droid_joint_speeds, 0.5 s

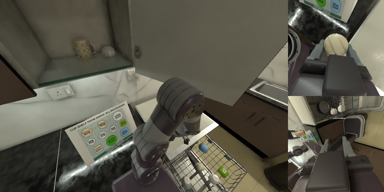R joints 59 36 15 90 -157 -79 110, 290 -403 1031, 1 70 -71, -1 -71 -70, 42. L joints -2 5 10 140 146 -56 -39, 213 287 1073, -37 48 -80, 89 42 -16, 72. Torso joints 755. Base. Head 60 40. Camera -16 72 1640, 38 66 -64, 87 -50 0

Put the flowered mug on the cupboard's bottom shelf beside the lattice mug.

[0.00, 0.02, -0.03, 0.02, 0.00, 0.01, -0.01, 0.55, 1.17, -0.32, -0.16, 0.08, -0.20, -0.24, -0.82, 0.34, 0.003, 0.000, 0.000, 0.000, 0.00, 0.00]
